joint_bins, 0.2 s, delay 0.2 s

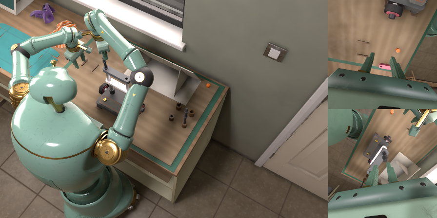R joints 132 1 -80 72 -114 137 68, 433 47 1192, -1 1 -100, 65 76 0, 24. L joints 82 54 -56 119 147 -145 -151, 439 261 982, 0 0 -100, -100 0 0, 44. Torso joints 259. Base. Camera -167 -631 2248, 41 25 -88, 52 -85 0

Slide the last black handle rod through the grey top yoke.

120 156 128 154 126 128 132 78 128 128 128 128 128 128 128 103 128 128 128 128
